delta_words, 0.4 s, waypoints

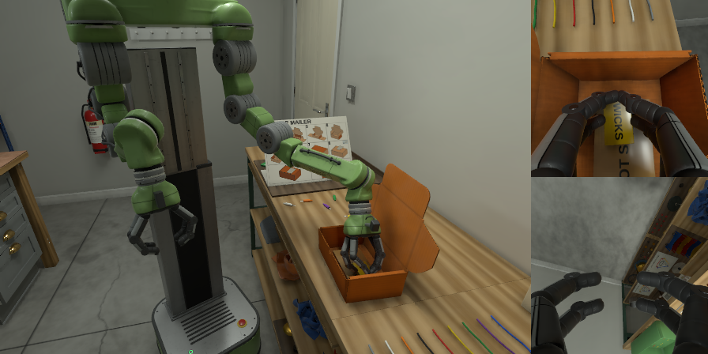R -219 405 517, 14 97 -22, 83 0 55, 39, tips 19 -28 131, 18 28 131, -18 28 131, -18 -28 130. L 261 560 613, 5 86 -50, -100 0 -10, 0, tips 18 2 145, 18 -7 146, -18 -26 146, -18 23 145. Base. Camera 1464, -1 42 91, 100 2 0

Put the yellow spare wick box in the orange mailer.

R right 0 tipaway 0 open 1t500500500i500501500m500500500r500500500 L right 0 tipaway 0 open 51t500532501i500472501m500490501r500514501 B500500500
